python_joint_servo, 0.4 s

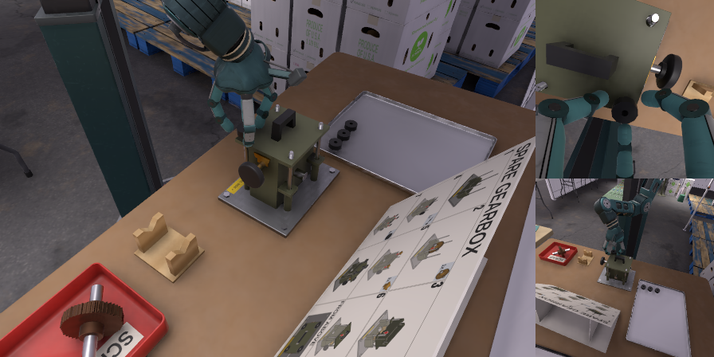R joints 83 17 86 41 -114 81, 188 -359 166, 0 0 -100, -87 -49 0, 46, tips 0 -31 153, 27 16 152, -28 16 153. Torso joints 817. Base. Camera 120 -893 571, 14 69 -70, 98 -19 1
arm.servo_j([1.456, 0.290, 1.502, 0.709, -1.988, 1.408])
arm.gripper.move(0.046)
arm.move_thumb(0.000, -0.031, 0.153)
arm.move_index(0.027, 0.016, 0.152)
arm.move_middle(-0.028, 0.016, 0.153)
torso.move(0.817)
base.move(0.000, 0.000, 0.000)

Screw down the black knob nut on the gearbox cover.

arm.servo_j([1.455, 0.290, 1.500, 0.707, -1.985, 1.408])
arm.gripper.move(0.036)
arm.move_thumb(0.000, -0.023, 0.153)
arm.move_index(0.021, 0.013, 0.152)
arm.move_middle(-0.022, 0.012, 0.153)
